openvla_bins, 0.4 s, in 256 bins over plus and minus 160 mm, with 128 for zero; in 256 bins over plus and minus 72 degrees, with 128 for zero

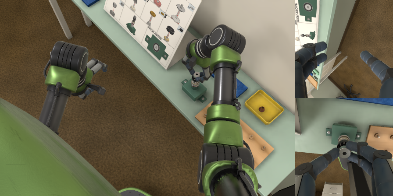R 166 -81 997, 7 46 89, 79 52 -33, 10, tips 0 -15 144, 12 12 145, -12 13 145. L -166 -63 960, 25 -12 96, -45 87 22, 60, tips 0 39 146, 12 -38 146, -12 -38 146. Base. Camera 1867, -6 -44 -89

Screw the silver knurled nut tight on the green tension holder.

128 127 128 132 153 180 0 128 119 131 128 133 130 128 133 130 128 128 128 128 128 128 122 128 128 128 128 128 128 128 128 128 128 128 128
